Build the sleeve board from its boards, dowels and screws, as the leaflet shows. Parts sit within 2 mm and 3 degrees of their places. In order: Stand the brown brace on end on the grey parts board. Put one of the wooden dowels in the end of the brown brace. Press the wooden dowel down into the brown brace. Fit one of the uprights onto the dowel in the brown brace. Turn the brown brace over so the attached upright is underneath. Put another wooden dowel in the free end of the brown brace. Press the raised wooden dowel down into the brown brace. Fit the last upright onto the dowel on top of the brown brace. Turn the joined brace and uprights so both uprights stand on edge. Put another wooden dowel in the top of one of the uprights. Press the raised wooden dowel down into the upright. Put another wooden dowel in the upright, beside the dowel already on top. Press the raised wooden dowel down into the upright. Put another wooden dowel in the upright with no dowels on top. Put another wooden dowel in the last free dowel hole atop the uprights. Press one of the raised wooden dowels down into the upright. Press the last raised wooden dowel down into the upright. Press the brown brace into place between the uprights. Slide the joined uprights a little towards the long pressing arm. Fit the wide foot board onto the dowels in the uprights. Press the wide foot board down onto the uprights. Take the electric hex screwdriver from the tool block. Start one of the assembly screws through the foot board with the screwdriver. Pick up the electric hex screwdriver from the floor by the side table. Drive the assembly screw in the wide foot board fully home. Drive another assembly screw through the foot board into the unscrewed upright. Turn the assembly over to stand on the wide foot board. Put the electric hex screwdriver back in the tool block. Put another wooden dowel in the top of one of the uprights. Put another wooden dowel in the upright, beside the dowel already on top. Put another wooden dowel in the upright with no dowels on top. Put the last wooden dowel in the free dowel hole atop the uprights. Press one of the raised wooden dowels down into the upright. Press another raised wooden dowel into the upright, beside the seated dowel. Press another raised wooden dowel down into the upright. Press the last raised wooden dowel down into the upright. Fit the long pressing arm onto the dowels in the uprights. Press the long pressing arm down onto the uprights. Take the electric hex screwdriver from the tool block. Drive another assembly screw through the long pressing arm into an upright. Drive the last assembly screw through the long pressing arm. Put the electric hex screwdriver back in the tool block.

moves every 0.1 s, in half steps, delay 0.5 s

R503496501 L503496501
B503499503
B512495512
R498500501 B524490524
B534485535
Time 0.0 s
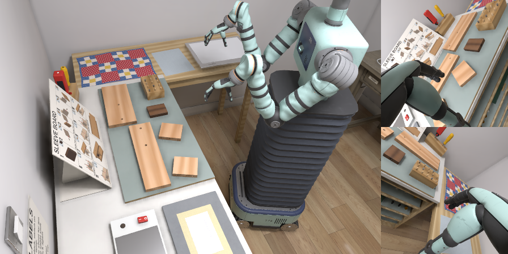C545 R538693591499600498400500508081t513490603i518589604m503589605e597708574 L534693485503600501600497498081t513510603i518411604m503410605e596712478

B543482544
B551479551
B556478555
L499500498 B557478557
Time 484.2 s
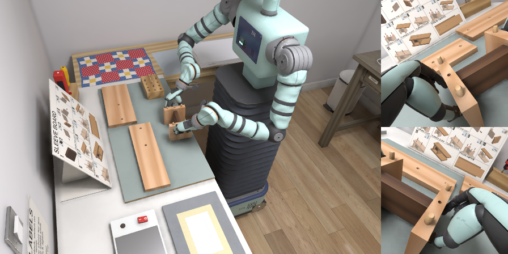C545 R486739511511592462403501476025t513513604i514563605m505536562e500699607 L496735476492592538595496530025t514488604i514437605m505464563e594720464

R494496490t500501500 L489496516504500502500t499498500i499501500
R493498492497498499500t500502500i499500500m500500499 L488498512m500500499
R496498493 L492500510501500502500
R500502493 L495502512
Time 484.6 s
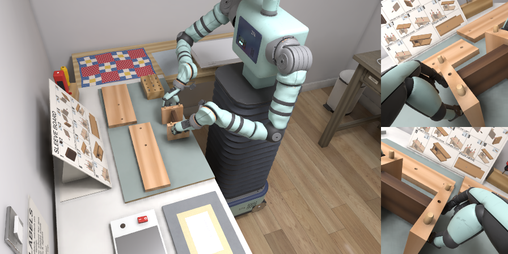C545 R484739511511592462403501475024t514513604i515564605m505536562e498697607 L494735476492592538595496531025t514487605i515437605m505464563e592720465

R505502493 L498504513
R507500491 L498502513t502499500
R507498489
L498498513
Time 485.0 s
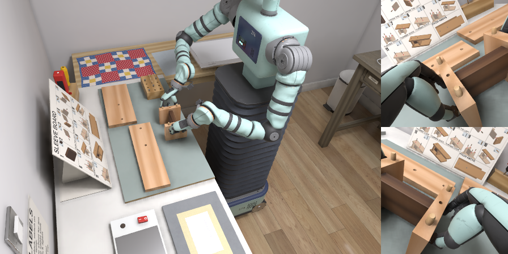C545 R482739511512592462404501474024t510514604i511564605m505536561e498697607 L492736477491592539595496532024t511486604i511436605m505464561e591720465

hold
hold
hold
hold
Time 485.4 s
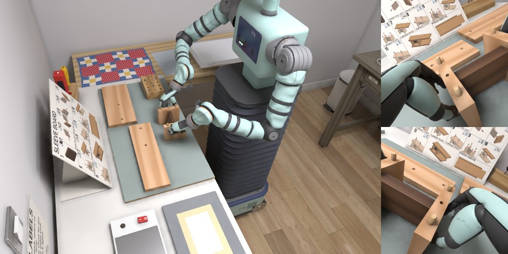C545 R481740511511592462403501474023t510515604i511565605m505536561e498697606 L491737477490592538594496533024t510485604i511435605m505464561e591720466

hold
hold
hold
hold
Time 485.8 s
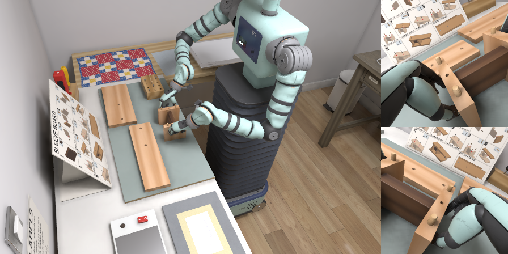C545 R481740510511592462403501475023t509515604i511565605m505536561e498697606 L491737477490592538594496533023t510485604i511435605m505464561e590720466

hold
hold
hold
L499498514
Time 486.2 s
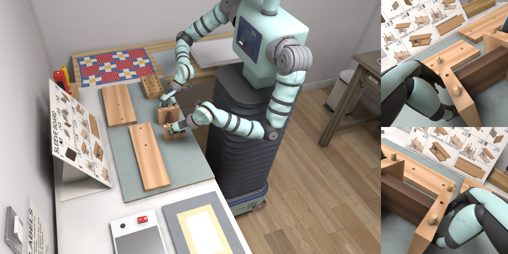C545 R481740510511592462403501475023t509515604i511565605m505536561e498697606 L491737477490592538594496533023t510485604i511435605m505464561e590720466

hold
hold
hold
hold
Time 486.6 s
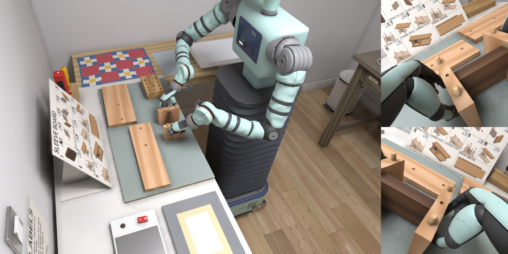C545 R481740510511592462403501475023t509515604i511565605m505536561e498697606 L491737477490592538594496533023t510485604i511435605m505464561e590720466

hold
hold
hold
hold
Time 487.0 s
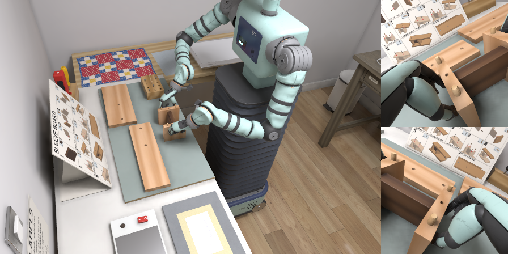C545 R481740510511592462403501475023t509515604i511565605m505536561e498697606 L491737477490592538594496533023t510485604i511435605m505464561e591720466

hold
R508496493 L499498510
R505496497 L501498506
R500494507 L504496500
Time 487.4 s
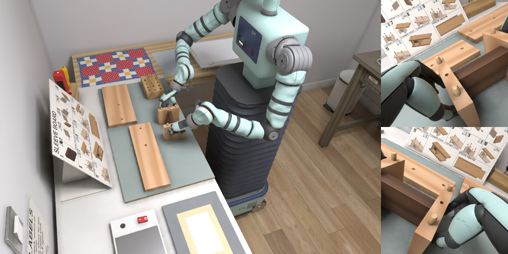C545 R481740510511592462403501475023t509515604i511565605m505536561e498697606 L491737477490592538594496533023t510485604i511435605m505464561e591720466

R495492519 L507496491
R486488527i501498500 L505494481
R476486530i501500500m500501502 L498490473t501501500i500499500m500500501
R502498499i500501500 L501498502
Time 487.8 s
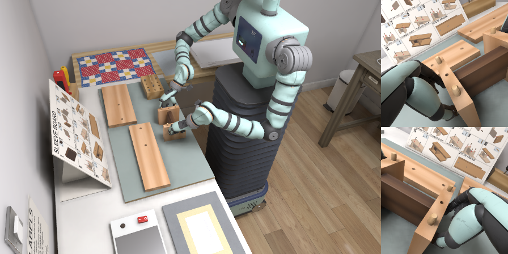C545 R481740511511592462403501474023t510515604i511565605m505536561e498697607 L491737477490592539594496533023t510485604i511435605m505464561e591720466

Lt500501500
hold
hold
hold
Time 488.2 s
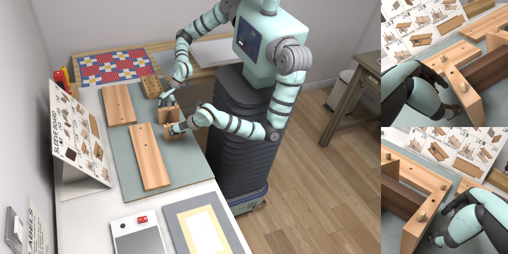C545 R478738516512591461404501473023t513515604i513563605m505536561e497694612 L492736473491591539595496532022t513485604i513437606m505464561e591719463

R499496505t500498500i500502500 L501496497t500501500i500499500
R491494508t500492500i500507500 L498494492t500506500i500493500
R480490514503500501500t500491500i500508500 L493490483t500509500i500491500
R469486518 L486488476
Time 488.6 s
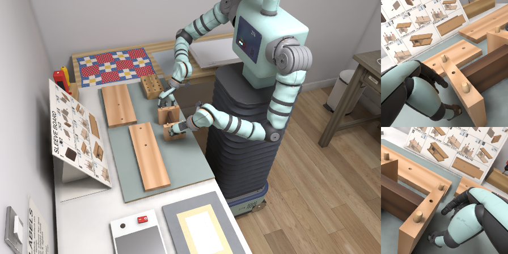C545 R479739514512591461404501473023t513515604i513564605m505537563e498696610 L492736475491591539595496531024t513486604i513436606m505464562e591719464

R456482524503500501500 L476486475497498499500
R447478529504500502500 L465484476
R443476533504500502500e477458520 L457484479496500500500
R443476533504498502500 L454486481493500500500
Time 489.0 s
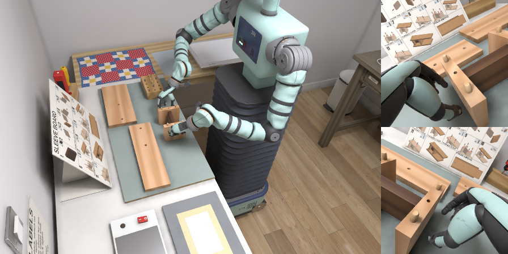C545 R478739515512591461404501473029t513511604i513568605m505537563e497694612 L491736474491591539595496531028t513488604i513432606m505464562e590719462

R443476533505498501500 L452488482495498499500
R443478533 L453488483495498499500
R443482533504500502500 L455486482493498500500
R443490533504500502500 L454486485493498500500
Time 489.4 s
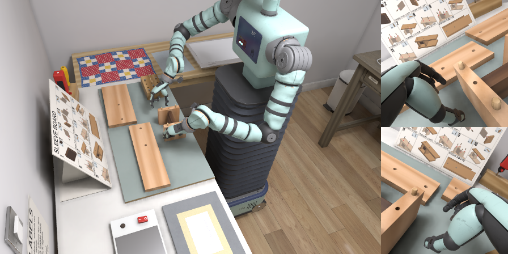C545 R465734521511593464404501473036t513506604i513572605m505537563e493687616 L483733467491592538595496532037t513495604i513427606m505464562e582716459

R443500533504500502500 L451492496495498499500
R444510535503500501500 L450500506496500500500
R444512540504500502500 L452504517496500500500
R445512541504500502500 L455506522496498500500
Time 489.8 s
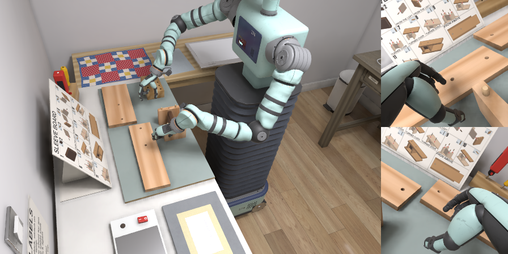C545 R452730529510594467404501472036t513506604i513573605m505537563e489679620 L472731463492594533594496533037t513495604i513427606m505464562e571712457

R445512541504500502500 L457508525496498500500e458478511
R444510540504500502500 L457508525496500500500e457472502
R445510537504500502500 L457508521496500500500
R449510535504500502500 L457508521e456466507
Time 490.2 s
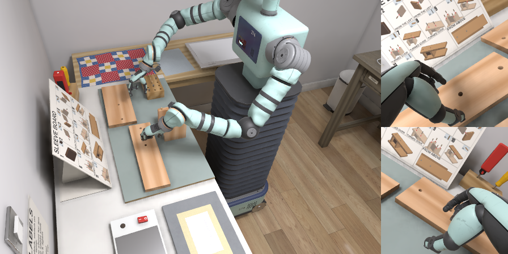C545 R440732536510595469404501472036t513506604i513573605m505537563e488676621 L462731463493595530594496533037t513495604i513427606m505464562e561707458

R460510530503500501500 L463504520497498499500e460464503
R470506524503500501500 L474500515
R480502517 L484500509
R491500508 L491498505
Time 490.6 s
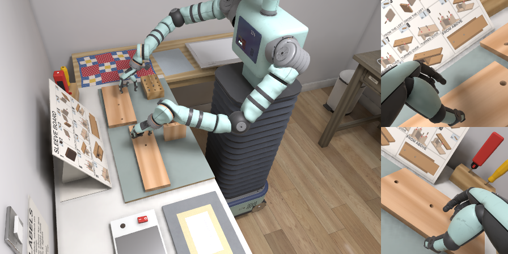C545 R427735545509596472404501472036t513506604i513573605m505537563e487674621 L452734468494596527594497534037t513495604i513427606m505464562e551701460

R498498501501500502500
R502496499 L503496501498500501500
hold
hold
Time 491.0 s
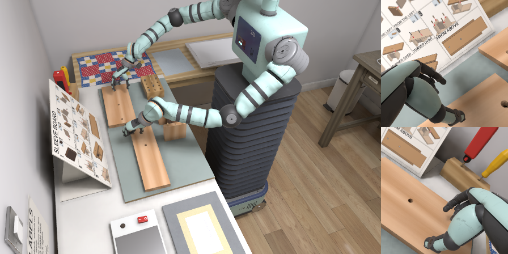C545 R418738551509596474404501471036t513506604i513573605m505537563e486673619 L444735472494596526594496535037t513495604i513427606m505464562e544696462

hold
hold
hold
R503496498
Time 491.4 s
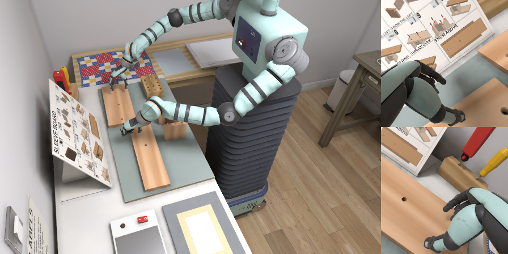C545 R417738552508596474404501471036t513506604i513573605m505537563e486673618 L443735473494597525594497535037t513495604i513427606m505464562e544695462

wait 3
B501496500
B503484499
B506469498
B509459497
B509457497
B508464497
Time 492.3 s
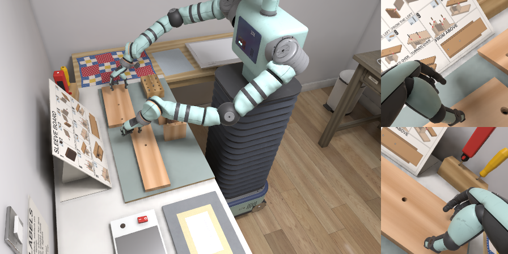C545 R417738552508596475404500471036t513506604i513573605m505537563e486673619 L442736473494597525594497535037t513495604i513427606m505464562e543695463

B505478498
hold
hold
hold
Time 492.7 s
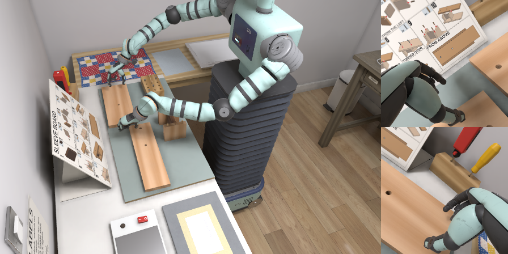C545 R407738568508596474404501472036t513506604i513573605m505537563e477673633 L432736489494597525594497534037t513495604i513427606m505464562e533695477

hold
hold
hold
R500498504
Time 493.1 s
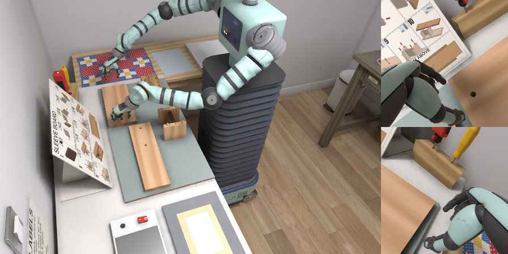C545 R404738572508596474404500472036t513506604i513573605m505537563e474673639 L429736493494597525594497534037t513495604i513427606m505464562e531696481

hold
hold
hold
R502500499 L503500501
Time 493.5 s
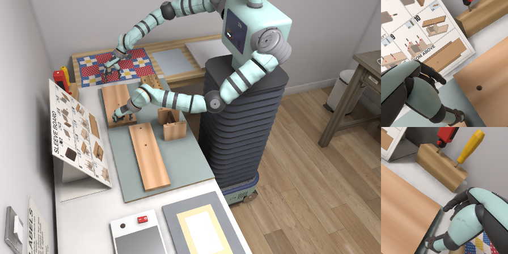C545 R405738572508596474404501472036t513506604i513573605m505537563e474673638 L429736493494597525594497534037t513495604i513427606m505464562e530695482

R501504502 L500502504
R503508501 L501508502
R503514498 L504512500
R504518495 L504518500501500502500
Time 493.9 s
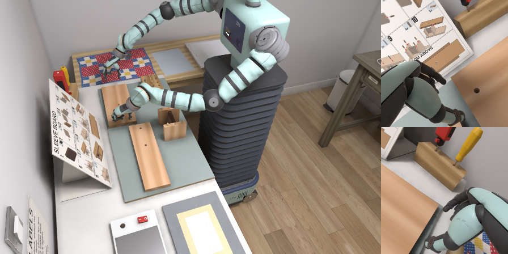C545 R405738572508596475404500472036t513506604i513573605m505537563e474673639 L430736493494597525594497534037t513495604i513427606m505464562e530695482

R506520494 L503522498
R506522494 L503524498
R506520494 L504522502
R504518495 L502518503
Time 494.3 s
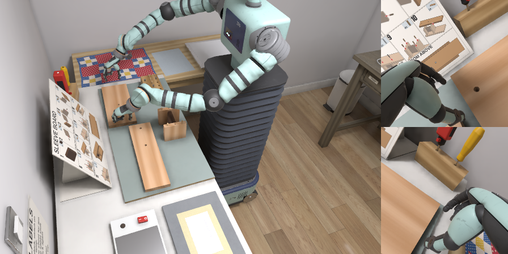C545 R405741572508596474404501472036t513506604i513573605m505537563e475675638 L429738494494597525594497534037t513495604i513427606m505464562e530696482

R504512495 L502514503
R504508495 L501508502
L503502501
R505498497 L503500498
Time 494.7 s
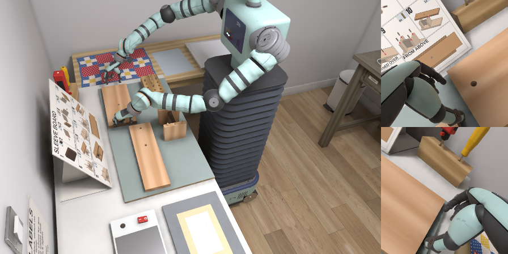C545 R405746571508596474404501472036t513506604i513573605m505537563e475678635 L430743494494597525594497534037t513495604i513427606m505464562e530696483

R505498497t502499501i501501501 L503498498
hold
hold
Ri501501500
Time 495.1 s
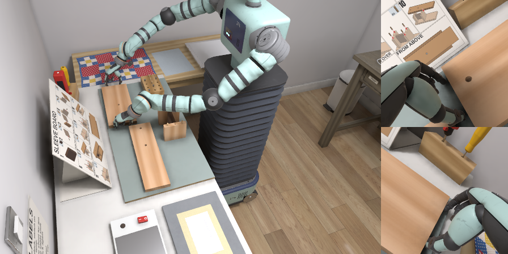C545 R405749571508596474404501472036t512506604i512573605m505537563e475679634 L429747495494597525594497534037t513495604i513427606m505464562e530696484

R505496493t501500500m500500499 L503496501
R506496487i500500499 L501496506
R508496486 L499498510
R508496486m500499499 L500498512
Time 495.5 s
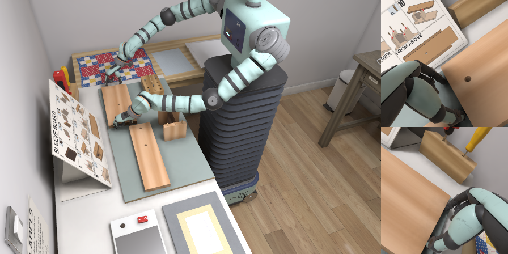C545 R405749571508596474404500472037t512506605i513574606m505537563e476679634 L429747495494597525594497534037t513495604i513427606m505464562e530696485

R508496486 L500496512
R507496484t504500500i502498501 L500496512t503499500
R507496484498498501500 L500496512503502501500t504499500
R509496483 L500498512t506500500i503500500
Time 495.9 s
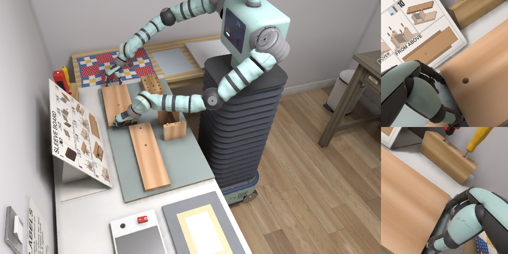C545 R406749570508596475404501473037t510506605i512574605m505537562e475679633 L429747495494597525594497534037t511495604i513427605m505464562e529695485

R508496482 L498496513t507500501i504500500
R508496482 L499496514
Lt508500501i505501501
Lt509500501
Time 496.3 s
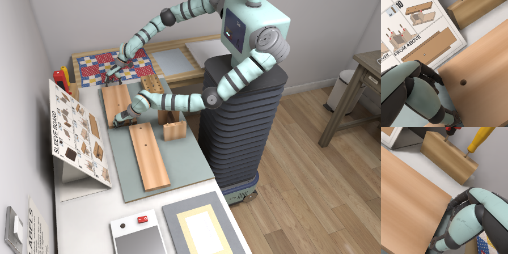C545 R406749569507597475404500473036t508507604i510574605m505536561e475680633 L429747496494597525594497534037t509494604i510427605m505464562e529695486

R510496482 Lt510500501i506501501
hold
Lt510502500
Lt505501500i503502501
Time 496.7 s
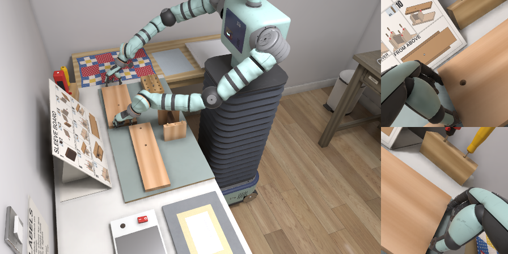C545 R406749569507597475404500473036t508507604i510573605m505536561e476680633 L429747496494597525594497534037t509494604i510426605m505464562e529695486

Lt504501500m500500499
Li502502500
R509494481 L498494517t504501500
R509490481 L498490517
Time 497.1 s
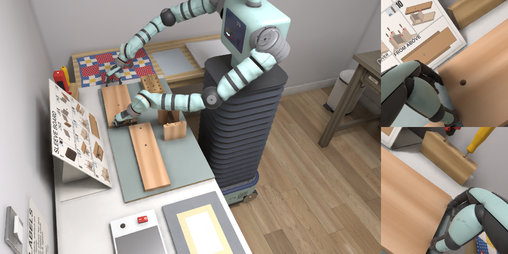C545 R406749569507597475404500474035t508507604i510573605m505536561e476680633 L429747496494597525594497534036t509494605i511427605m505464562e529695486

R509484481 L498484517
R511478480 L498478517
R512474481 L501474518
R512472481 L501474518
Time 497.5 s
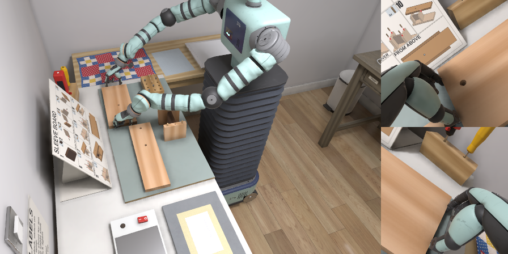C545 R406749569507597475404500474035t508507604i510574605m505536561e476680633 L429747496494597525594497535036t509494604i510427605m505464561e529695486

R512476481 L499476519t505500501i503502501
R512480481 L499478519
R509484481 L498482517t505500500
R509488481
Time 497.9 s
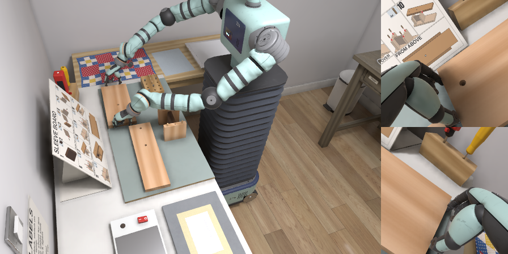C545 R406747569507597476403500474035t508507604i510574605m505536561e475679634 L428745496494597525594497535036t508494604i510426605m505464561e529696485

hold
hold
hold
L501490518
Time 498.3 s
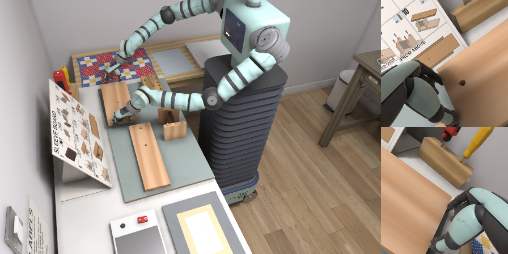C545 R406743569507597476403500474035t508508604i510574605m505536561e475677635 L428741496494597524593497535036t507493605i510426605m505464561e529695485

R512490481 L503490517
R515488478 L504488514
R518486475 L505484509
R519482473 L509482507
R521478469 L512478505
R525476467 L514476501
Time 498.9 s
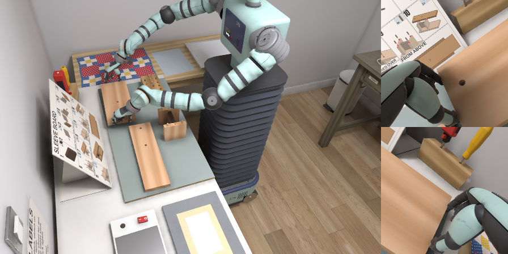C545 R406743569507597476403500474035t508508604i510574605m505536561e475677635 L428741496494597524593497535036t508493604i510425605m505464561e529696485

R528472465 L515474498
R528470465 L518470494
R530468464 L521468492
R530468464 L522468490
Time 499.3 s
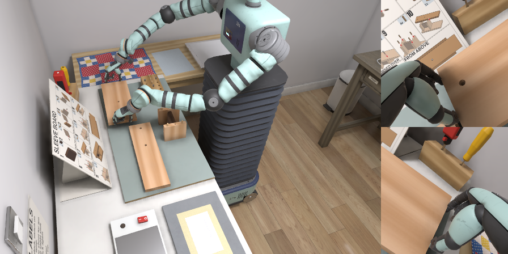C545 R407741567507597476403500474035t508508604i510574605m505536561e475676636 L430739494494597524593497535036t508493604i510425605m505464561e532697483

R528466465 L521468488503504501500
R529466467 L522470487
R530468468499496498500 L522470487
R528468469 L523468484
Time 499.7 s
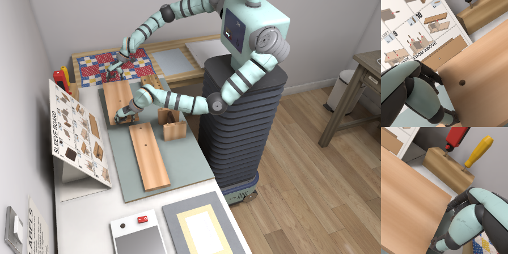C545 R411737563507597475403500474035t508508604i510574605m505536561e475675637 L434734490494597525594497535036t508493604i510426605m505464561e535699479

R528468469 L523470484
R529470471 L525470483
R533472474 L528472484
R536474474 L531478486
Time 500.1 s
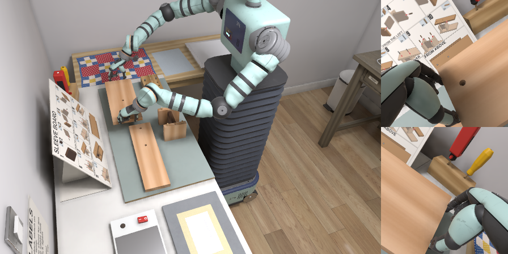C545 R416731558507597475404500474035t508507604i510574605m505536561e474674636 L439729485494597525594497535036t508493604i510426605m505464561e539700475

R537478476 L533480485
R538482478 L534482487502502499500
R539486479t501499500i502500500m500500501 L535486489t501501500i502500500m500500501
R539490484 L538490485i501499500
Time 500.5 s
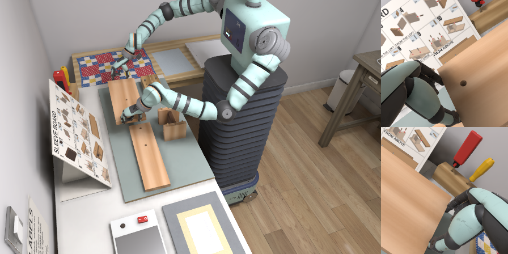C545 R421726553507597475404501473035t509507604i510573605m505536561e473673636 L444723480494597525594497534036t509493604i510427605m505464561e543701470

R488500507500500500500 L487498505500500500500
hold
hold
hold
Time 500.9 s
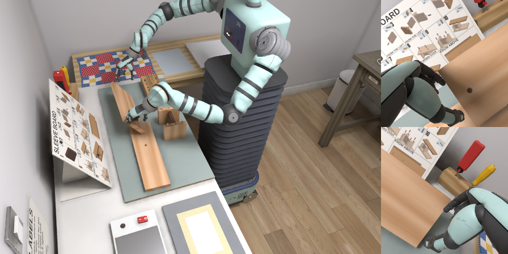C545 R429722549508597475404500472035t513507605i512572605m505536561e473673635 L451720476494596526594497534036t512494604i513428606m505464561e549703467

hold
R503498501t500504500i500495500 L506498499t501494500i500504500
R498502501 L506502499498498501500
R494508501497496499500t500504500i500495500 L504506500498496501500t500494500i500504500
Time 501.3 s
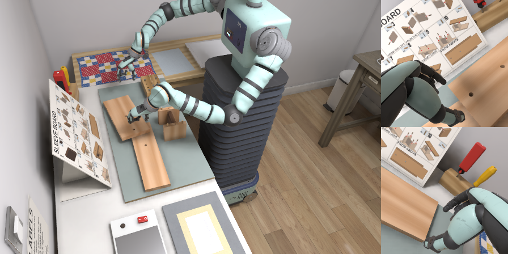C545 R428723549508597475404501472036t513506605i512573605m505536562e473673635 L450720476495596526594496534037t512495604i513427606m505464562e547702468

R489514502t500504500i500495500 L504510500497494499500t500495500i500504500
R486520504497494499500t500504500 L507512500497492499500i500504500
R483524503495492499500t500504500 L509514499497492499500t500500501i500501500
R483524503495492499500t500501500 L512518500497492499500t500499500i500501500
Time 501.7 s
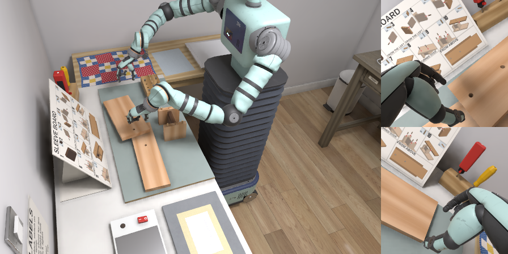C545 R428723549508597475404500472034t513507605i512570605m505536562e473673635 L450720476494596526594497534034t513492604i513429606m505464562e548702468

R483524503495492499500i501498500 L512518500497490499500i500501500
R484526500495492499500t500501500 L511516498496490500500i500502500
R482528501495492499500 L511518498495492499500t500499500
R482528501495492499500i500501500 L509520499497492499500t500499500
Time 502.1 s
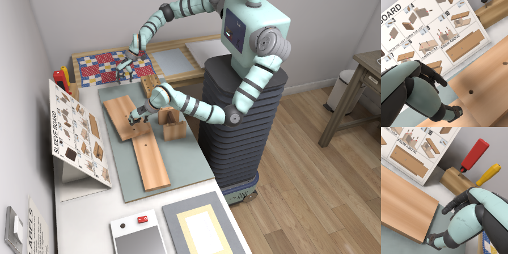C545 R424728549510596473405501468026t513512605i512565605m505536562e474675634 L451724476493597523592497540026t513487604i513434606m505464562e549704469

R482528501496494500500 L507522500497494499500
R487528501496494500500 L505524501497496499500
R493530500497496499500 L504524502
R499530498 L502522503
